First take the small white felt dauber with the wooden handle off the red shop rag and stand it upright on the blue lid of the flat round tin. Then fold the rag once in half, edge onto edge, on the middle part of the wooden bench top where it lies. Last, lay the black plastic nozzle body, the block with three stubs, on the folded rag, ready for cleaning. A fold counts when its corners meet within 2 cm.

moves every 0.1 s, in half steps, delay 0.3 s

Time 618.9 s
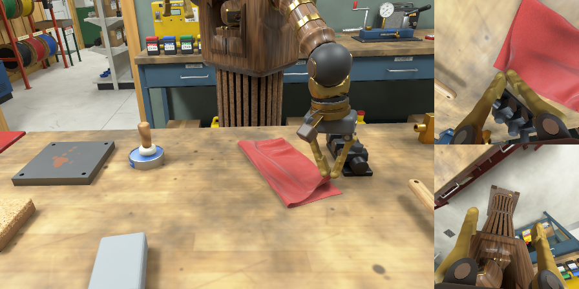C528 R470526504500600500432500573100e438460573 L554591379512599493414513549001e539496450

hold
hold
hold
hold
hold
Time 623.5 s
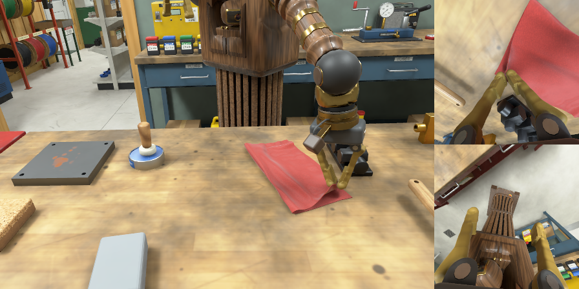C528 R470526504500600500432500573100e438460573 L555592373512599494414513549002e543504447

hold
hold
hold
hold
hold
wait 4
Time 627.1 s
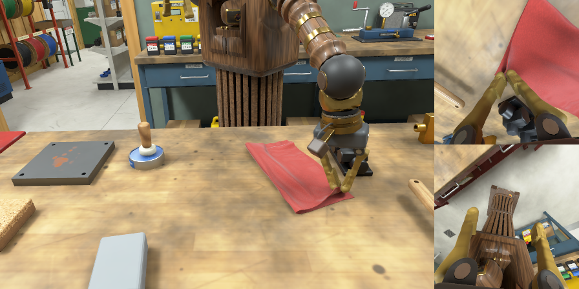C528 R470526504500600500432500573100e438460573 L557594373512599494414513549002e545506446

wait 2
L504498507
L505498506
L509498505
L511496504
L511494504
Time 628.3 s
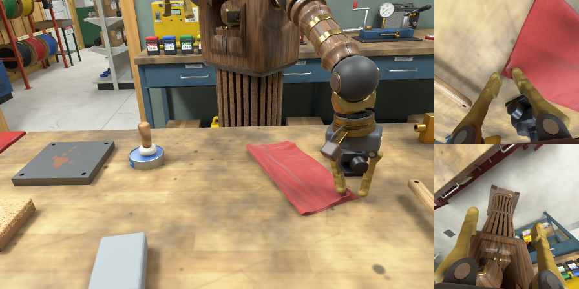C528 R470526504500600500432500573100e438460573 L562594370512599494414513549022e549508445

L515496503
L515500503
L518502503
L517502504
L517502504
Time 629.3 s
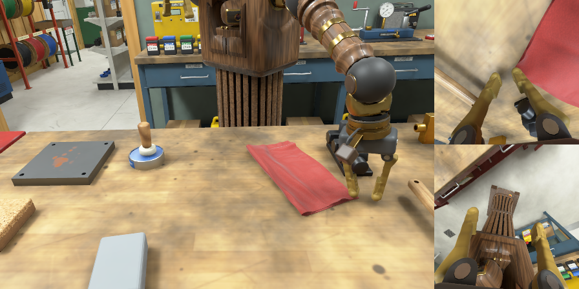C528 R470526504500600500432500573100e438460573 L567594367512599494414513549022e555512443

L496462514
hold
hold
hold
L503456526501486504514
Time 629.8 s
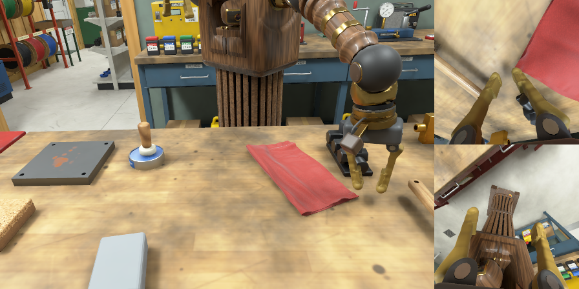C528 R470526504500600500432500573100e438460573 L567589367512599494414513549022e554507444

L504418546501474507534
L505406576502462512500e456408526
L510424603502458512540
L512456622503458513500
L514482634505458512520
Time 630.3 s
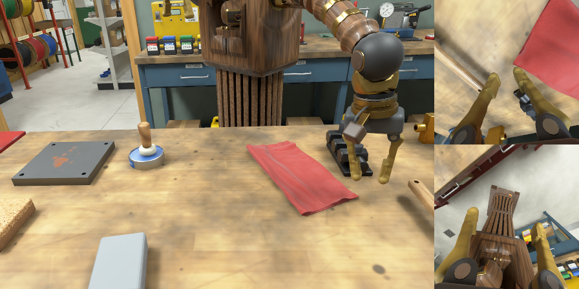C528 R470526504500600501432500573100e439460573 L567583369511599495411512544035e552500445

L513496639505460512500
L514502634505462509500e470454535
L510500598504474507500e474478522
L508500553503486503500e477504506
hold
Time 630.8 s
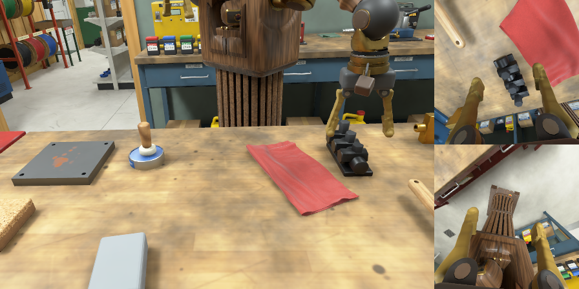C528 R470526504500600501432500573100e439460573 L569574390503600498402504519093e545476454

hold
hold
hold
hold
hold
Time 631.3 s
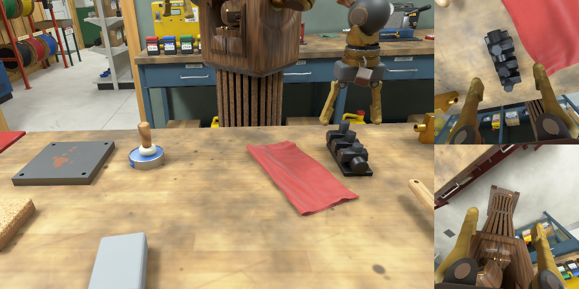C528 R470526504500600500432500573100e439460573 L570574405500600500400500504095e544470458

L505498503
hold
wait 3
L503530500
L503562500
L503580500
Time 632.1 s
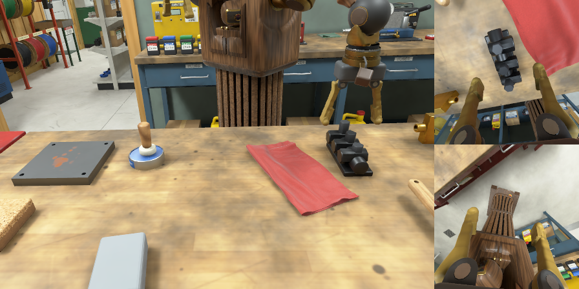C528 R470526504500600500432500573100e438460573 L571574405500600500400500504095e544470458

L503572500
L503558500
L503544503
L503528503
hold
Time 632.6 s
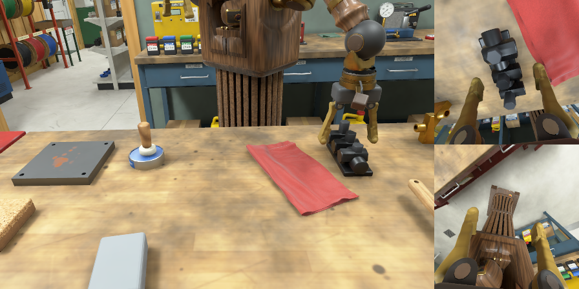C528 R470526504500600500432500573100e438460573 L570587405500600500400500504095e546477454

hold
L504498502500500500460
L504498502500500500460
L504498502500500500460
L503498503500500500460
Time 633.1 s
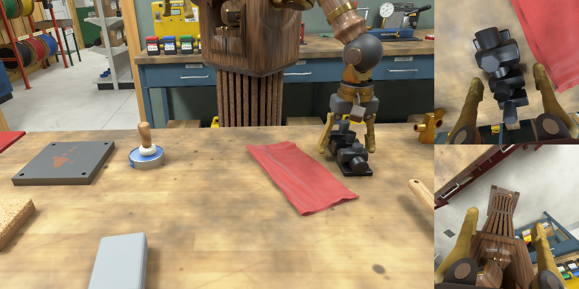C528 R470526504500600500432500573100e438460573 L570592405500600500400500504095e547480452

L503496503500500500460
L503496503500500500490
L503496503498500501490
L503496503500500500490
hold
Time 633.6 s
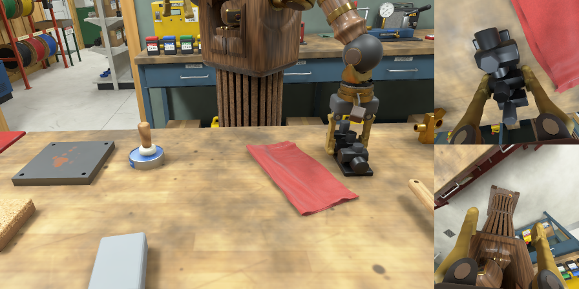C528 R470526504500600500432500573100e439460573 L570592405500600500400500504054e547481451

hold
hold
hold
hold
hold
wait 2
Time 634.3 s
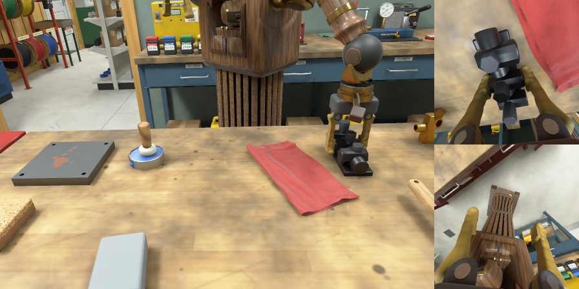C528 R470526504500600500432500573100e439460573 L570592405500600501400500504054e547480452

hold
L497464500498498501500e466506510
L486434496498496501500
L460418489498492501500
L434424482500490500500
L412448474502486499500
L399472469500484500500
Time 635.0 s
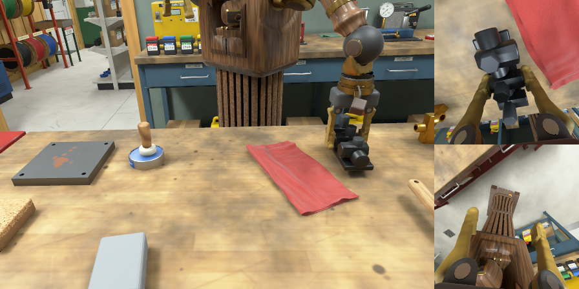C528 R470526504500600500432500573100e439460573 L570588404499600500400499503054e546478453

L392490470500484500500
L393500471498486501500
L410520476498488501500e446578498
L432536483498492501500e460584489
L462536492e476572486
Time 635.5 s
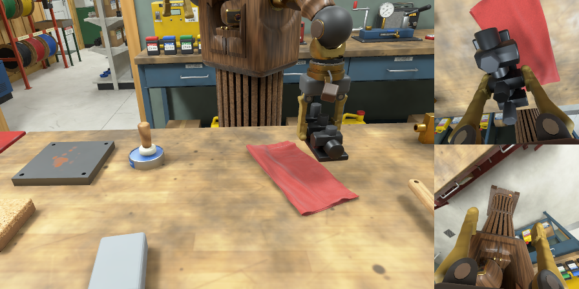C528 R470526504500600500432500573100e439460573 L549578398500600501400500492054e534478459

L485520497498498501500e490550488
hold
hold
hold
hold
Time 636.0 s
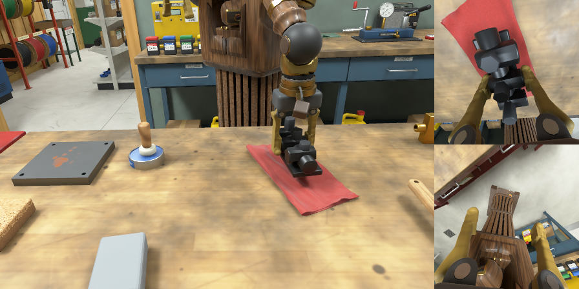C528 R470526504500600500432500573100e439460573 L537584395500600500401500488054e527486459

L503514503
L503532503
L503540503
L503534503500500500531
L504520505
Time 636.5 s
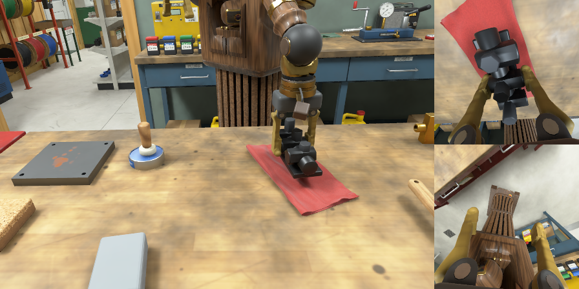C528 R470526504500600500432500573100e438460573 L537585395500600500401500488054e527486459

hold
hold
hold
L503498503
hold
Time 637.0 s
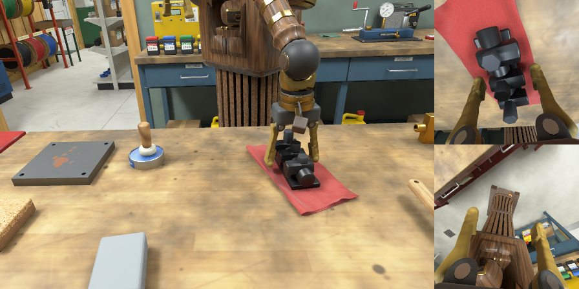C528 R470526504500600500432500573100e438460573 L537591395500600500401500488085e527491457

hold
hold
hold
L503498503
hold
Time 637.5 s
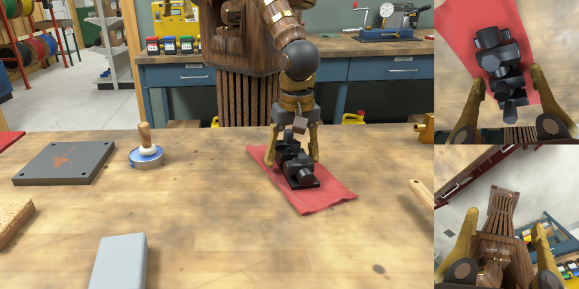C528 R470526504500600500432500573100e438460573 L537591395500600501401500488085e527491457

L503500503
hold
hold
hold
L503456503
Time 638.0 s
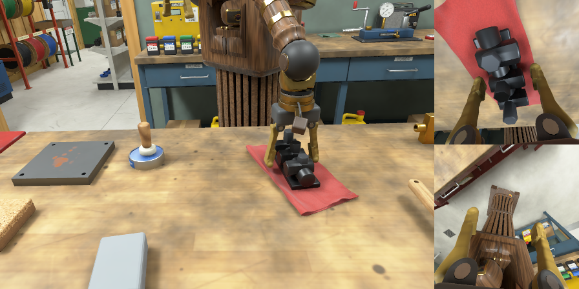C528 R470526504500600500432500573100e438460573 L537591395500600501401500488085e527491457

L504414505498500501503
L504380515e488452526
L511376532500500500506
L514384555
L520392574500500500506
L525398591
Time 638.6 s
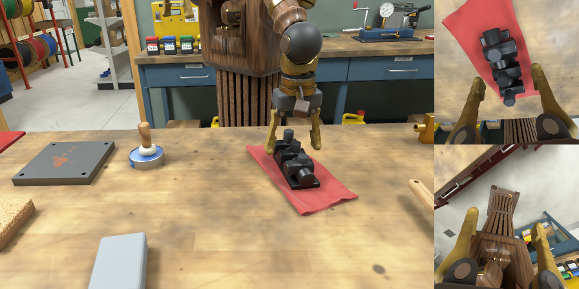C528 R470526504500600500432500573100e439460573 L537584395500600500401500488088e527483460

L525406593e481440568
L520434569
L513464538
hold
L504498505
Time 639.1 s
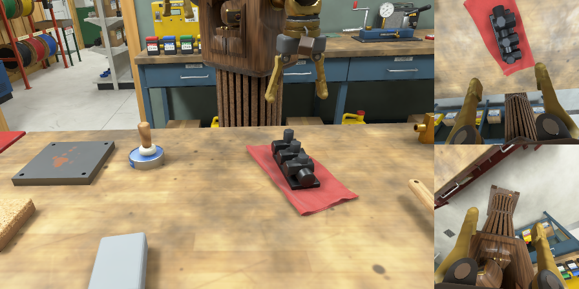C528 R470526504500600501432500573100e439460573 L541558409499600499401499488100e525463475

hold
hold
hold
hold
hold
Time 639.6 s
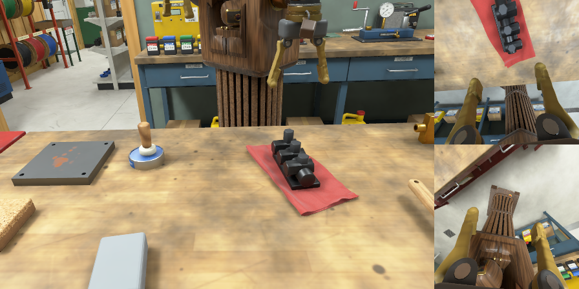C528 R470526504500600500432500573100e439460573 L542554414500600500401500488100e525460479

hold
hold
hold
hold
hold
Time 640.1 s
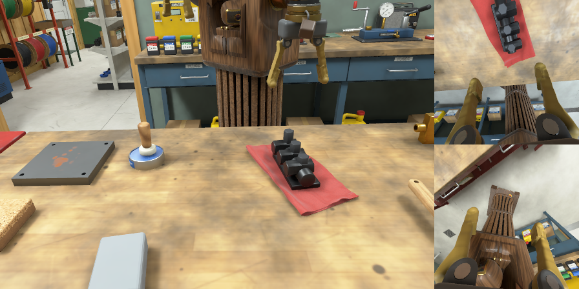C528 R470526504500600500432500573100e439460573 L542554414500600500401500488100e525460479

hold
hold
hold
hold
hold
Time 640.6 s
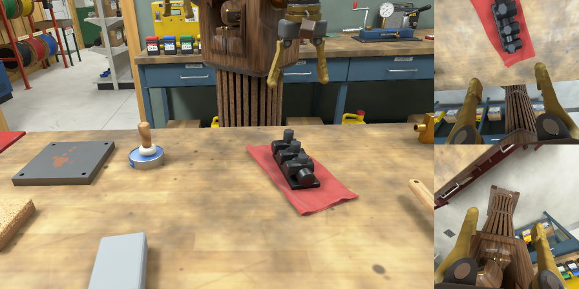C528 R470526504500600500432500573100e438460573 L542554414500600500401500488100e525460479

hold
hold
hold
hold
hold
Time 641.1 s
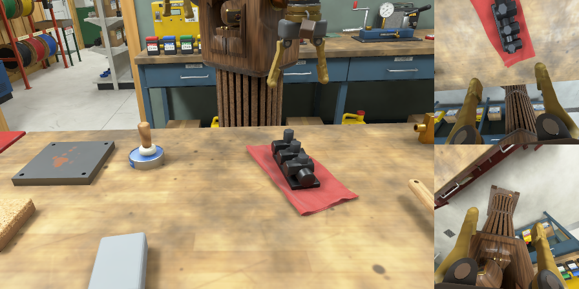C528 R470526504500600500432500573100e438460573 L542554414500600500401500488100e525460479

done
